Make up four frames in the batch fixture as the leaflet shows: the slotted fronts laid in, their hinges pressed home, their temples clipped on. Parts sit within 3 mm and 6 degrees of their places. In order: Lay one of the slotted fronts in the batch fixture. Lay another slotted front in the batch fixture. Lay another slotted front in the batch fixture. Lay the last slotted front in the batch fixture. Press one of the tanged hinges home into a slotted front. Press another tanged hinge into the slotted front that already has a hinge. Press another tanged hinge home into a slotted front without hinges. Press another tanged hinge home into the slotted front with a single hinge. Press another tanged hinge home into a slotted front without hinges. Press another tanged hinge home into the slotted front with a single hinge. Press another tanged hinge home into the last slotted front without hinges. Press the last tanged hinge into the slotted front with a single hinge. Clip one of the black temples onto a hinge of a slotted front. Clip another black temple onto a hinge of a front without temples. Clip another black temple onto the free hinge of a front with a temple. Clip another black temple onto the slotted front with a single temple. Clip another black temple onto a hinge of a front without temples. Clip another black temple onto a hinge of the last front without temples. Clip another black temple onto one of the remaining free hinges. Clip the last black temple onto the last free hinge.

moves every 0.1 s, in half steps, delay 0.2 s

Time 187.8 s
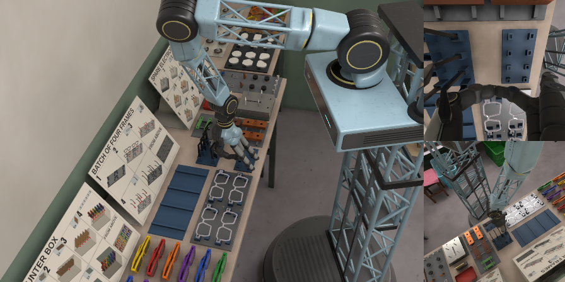C545 R494834562504600495594494466000t500490658i530605672m500509660r470605672e467656532

hold
hold
R500500497
R502500499
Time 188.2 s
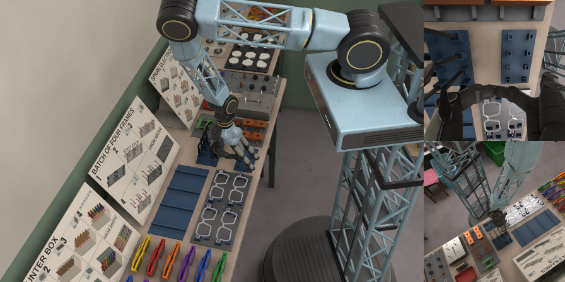C545 R494834562505600495594494466000t500490658i530605672m500509660r470605672e467656532

R504500502
R505500503
R507500502
R510500499
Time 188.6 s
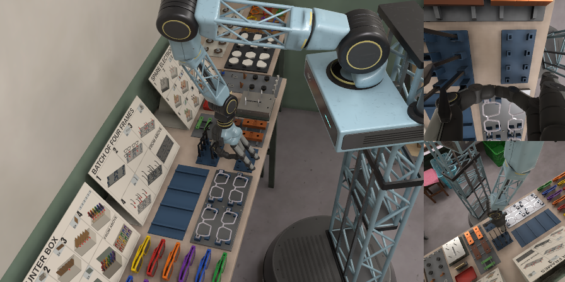C545 R494834562505600495594494466000t500490658i530605672m500509660r470605672e467656533

R514500498
R516500497
R513500497
R513502497
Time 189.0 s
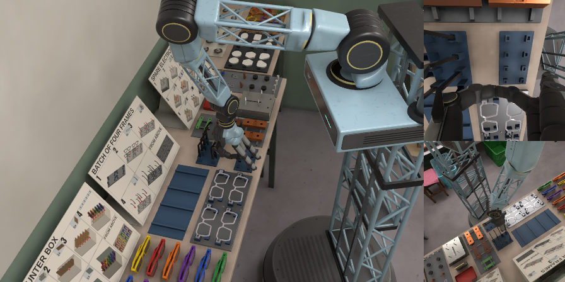C545 R496834562505600495594494467000t500490658i530605672m500509660r470605672e467657531

R513502497
R513500497
R510500496
R513500497
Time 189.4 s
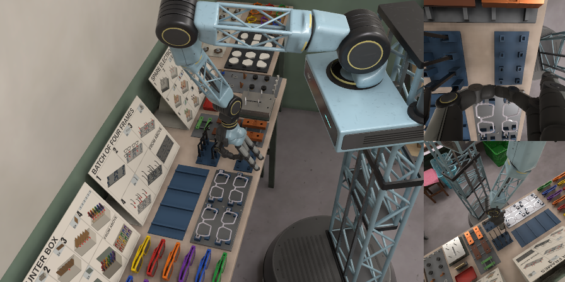C545 R499834561505600495594494467000t500490658i530605672m500509660r470605672e466659528

R513502497
R514502498
R511500498
R511500498
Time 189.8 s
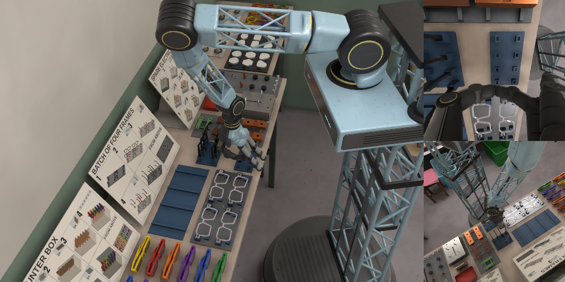C545 R501834560505600495594494467000t500490658i530605672m500509660r470605672e466660526

R509500498
hold
hold
hold
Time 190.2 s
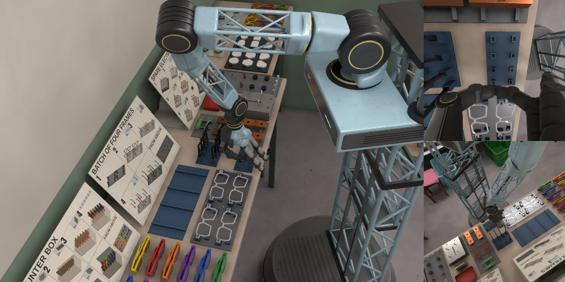C545 R503834560505600495594494467000t500490658i530605672m500509660r470605672e466661525

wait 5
R498500494500498500500
R497500487
R493498477500496497500
R489498470502494496500
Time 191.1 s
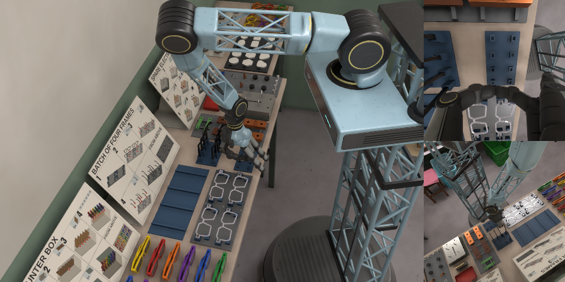C545 R503834559505600495595494468000t500490658i530605672m500509660r470605672e466661525

R487498461502492496500
R487496455502492496500
R482496455502492496500
R474496461500492497500
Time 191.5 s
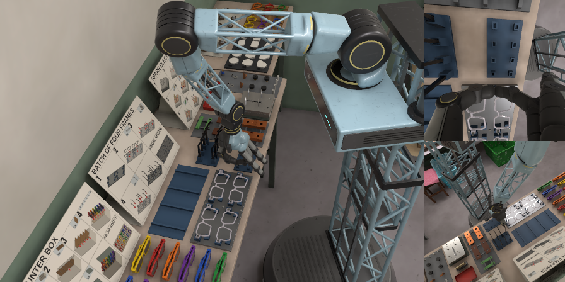C545 R501834553508600496596492472000t500490658i530605672m500509660r470605672e466660519

R466498476500494497500
R458498494
R454498508499500498500
R454500514
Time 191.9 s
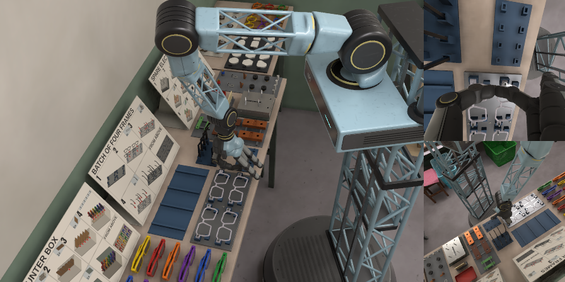C545 R496833546510599498597490476000t500490658i530605672m500509660r470605672e466656515

R461502513
R467506508
R480512504
R493514501t500505497m500493497
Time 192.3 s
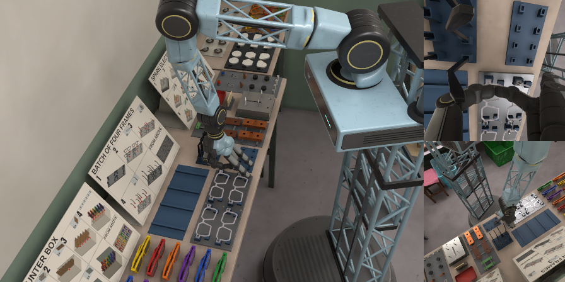C545 R487833548510599497597489476000t500490658i530605672m500509660r470605672e467652527

R500510500
R499504498
hold
hold
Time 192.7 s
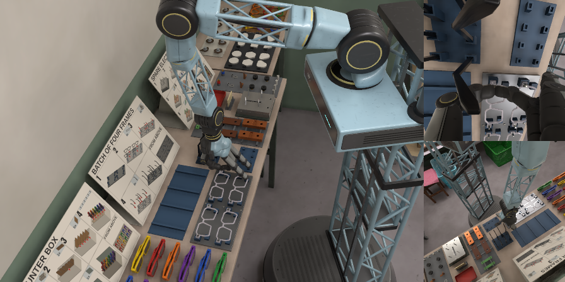C545 R485836549510599497597489476000t500490658i530605672m500509660r470605672e467653531

hold
hold
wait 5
R498502504
R498506504
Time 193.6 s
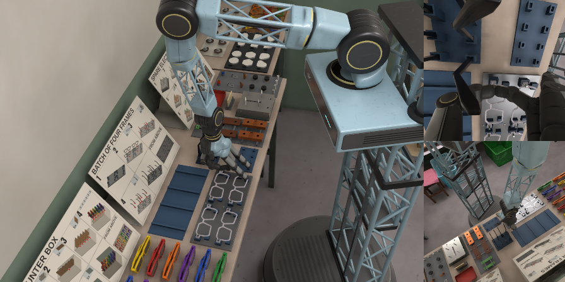C545 R485836549510599497597489476000t500490658i530605672m500508660r470605672e467653531

R500508503
R502506499
hold
hold
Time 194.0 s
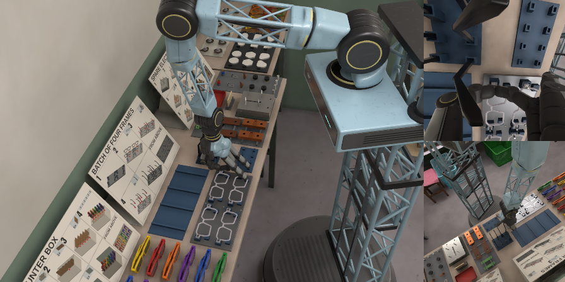C545 R485837549510599497596489476000t500490658i530605672m500508660r470605672e467654532

hold
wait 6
R501500502
hold
R500502500
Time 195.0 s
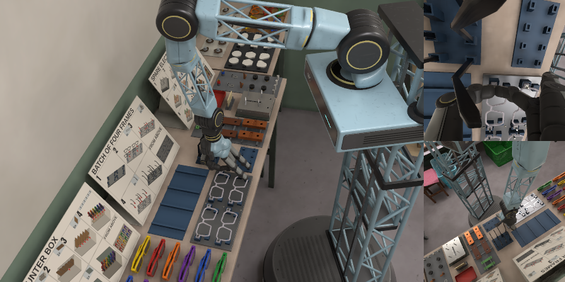C545 R485837549510599497597489476000t500490658i530605672m500508660r470605672e467655531

R499504498e499504496
R500506500e499506496
Re500506497
R501504502e499504498
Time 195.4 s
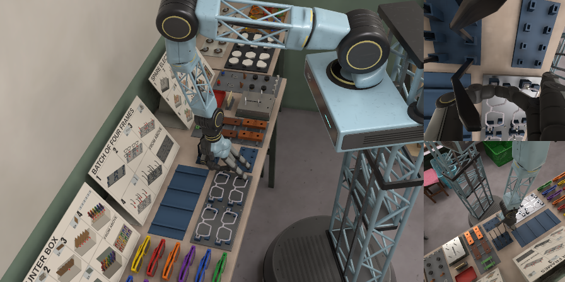C545 R485837549510599497596489476000t500490658i530605672m500508660r470605672e467655531

R500504500e499506498
R499506498e499506498
R499506498e499506498
R500500500
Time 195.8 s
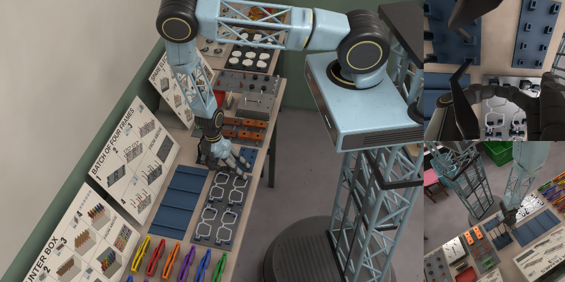C545 R485838549510599497596489476000t500490658i530605672m500509660r470605672e467656531

hold
hold
hold
hold
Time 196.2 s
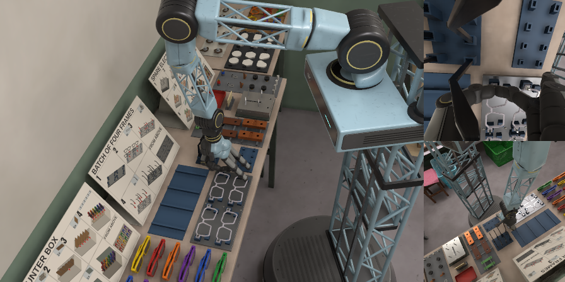C545 R485838549510599497597489476000t500490658i530605672m500509660r470605672e467656531

hold
R499500498t500503498i500502499m500495498r500502499
Rt500501500i500501500m500499500r500501500
Rt500499500m500501500
hold
Rt500498500m500502500r500499500
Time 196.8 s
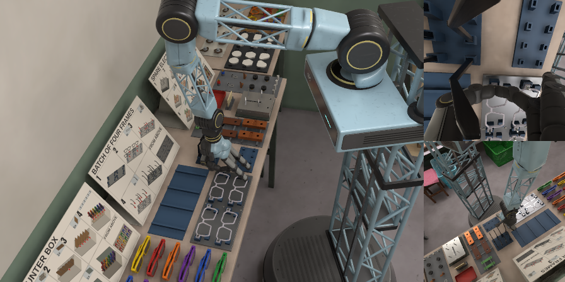C545 R485838549510599497597489476000t500490658i530606671m500509660r470606671e467656531

Rt500498500m500502500
Rt500496500m500504500
Rt500495500i500508494m500505500r500512492
Ri500507495r500512493
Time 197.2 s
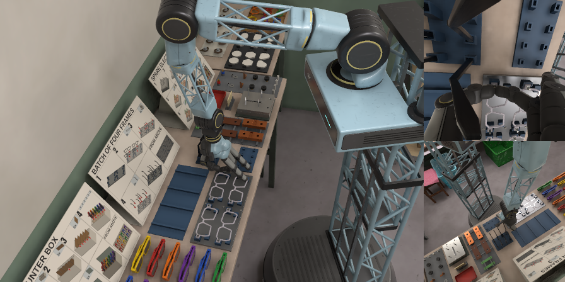C545 R485838549510599497597489476000t500488658i530605672m500510660r470602674e467656531

Rt500497500i500513490r500519487
Ri500512491r500511492
Rr500508494
Ri500514488r500505495
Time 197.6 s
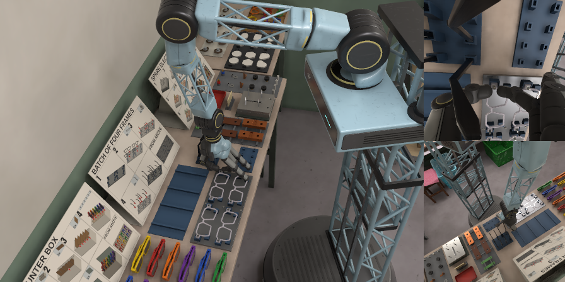C545 R485838549510599497597489476008t500484658i530608670m500515660r470611668e467656531

Ri500512490r500505496
Rr500505496
Ri500506494r500508493
Rr500505496
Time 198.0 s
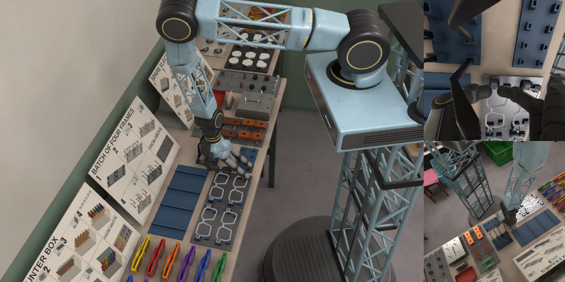C545 R485838549510599497597489476008t500483658i530619662m500515660r470618663e467656531

Ri500501499r500503497
R500494500
R502486499
R502474499
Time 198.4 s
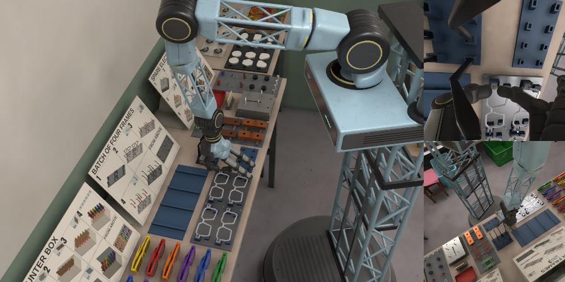C545 R485838549510599497597489476009t500483658i530624657m500515660r470624658e467656531

R502466499
R499458496
R499450493
R501440489
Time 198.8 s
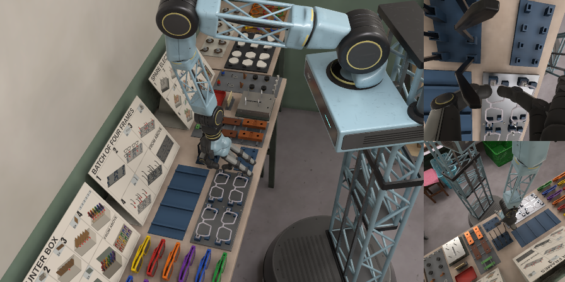C545 R485834549510599497597489476009t500483658i530625657m500515660r470625657e468651531

R499432487
R499436490500500500500
R499444493
R500450494e529446549
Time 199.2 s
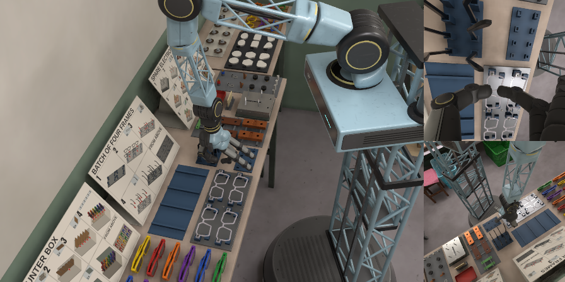C545 R485822547510599497597490476009t500483658i530625657m500515660r470625657e471638534

R498452494500500500500e524450516
R498452494e516454457
R499454493e508460421
R501456492
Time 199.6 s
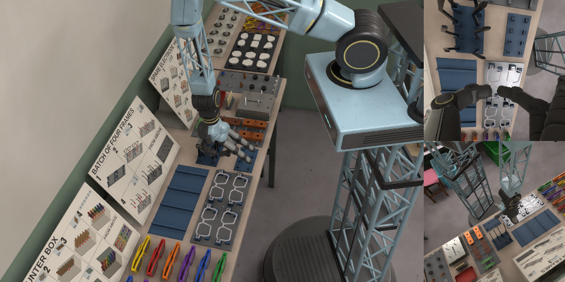C545 R484811546510600497597490476009t500483658i530625657m500515660r470625657e477626540

R499462496
R502472499
R500480500
hold
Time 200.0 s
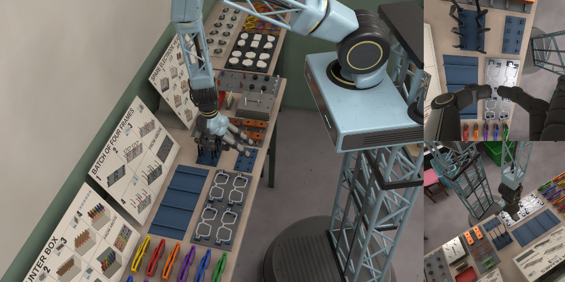C545 R484802544509600497597490476009t500483658i530625657m500515660r470625657e479619528

hold
hold
hold
hold
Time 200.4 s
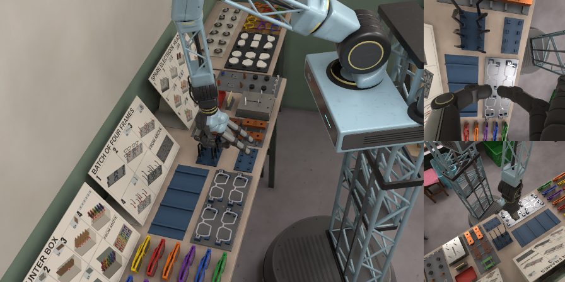C545 R484800544510599497597490476009t500483658i530625657m500515660r470625657e480617524

Rt500494506m500506505
Rt500474518m500526517
Rt500449522m500554521
Rt500433514m500564513
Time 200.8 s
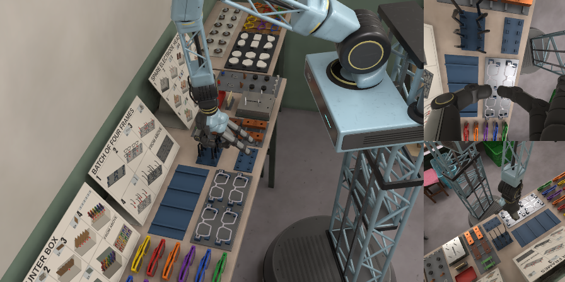C545 R484800544510599497597490476010t500483659i530625657m500516661r470625657e480617524

Rm500546503
Rt500468497m500528496
Rt500485495
Rt500493497
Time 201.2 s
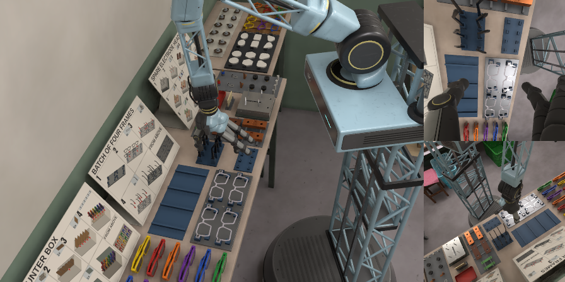C545 R484800544510599497597490476133t500423681i530625657m500578681r470625657e480617524

Rt500497498m500501499
R500496500501508502500t500500499m500499500
R501492502501518502500t500502501i500498502m500495502r500498502
R501490504503526503500t500499499i500499500m500500499r500500501
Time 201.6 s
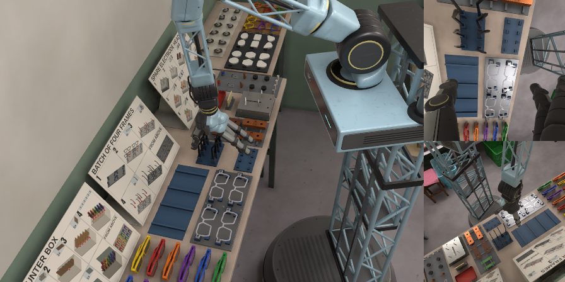C545 R484800544510599497597490476152t500409677i530625657m500590679r470625657e480617524

R501490507503532503500t500502499m500497499
R502490509504536502500t500506499m500495499
R504492510503538500500t500509499i500503497m500496499
R502492509503536503500t500511500m500494500r500501499
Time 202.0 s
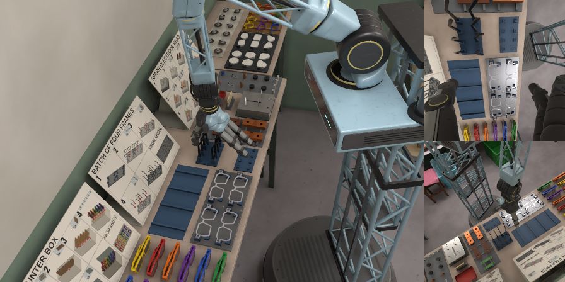C545 R484798545507600498592492461152t500410676i530622660m500587679r470625657e481615526

R501492513503536503500t500509500m500495500
R503492519503536503500t500508500m500493500
R503492519503536503500t500506500
R502492517503536503500t500506500m500493500
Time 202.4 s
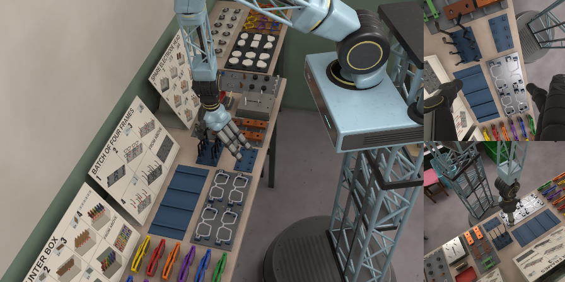C545 R484796547505600498578495438135t500422676i530620661m500579678r470623658e482613528

R500492521501536502500t500506500
R503494524501536502500t500506500m500493500e506494519
R504494526503538503500t500506500e505496514
R505496524501536504500t500506500m500493500e503496513
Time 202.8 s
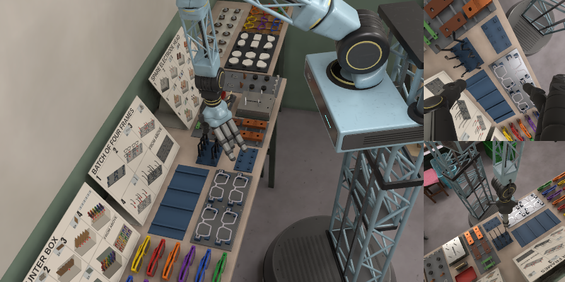C545 R485795551503600498560497420120t500429676i530620661m500572678r470623659e484611533

R504494526501536504500t500506500m500491500e506496522
R502496527500536503500t500507500m500489500e508496527
R501494526501536502500t500507500m500490500e512492535
R500496527496536501500t500507500m500495500e515494553
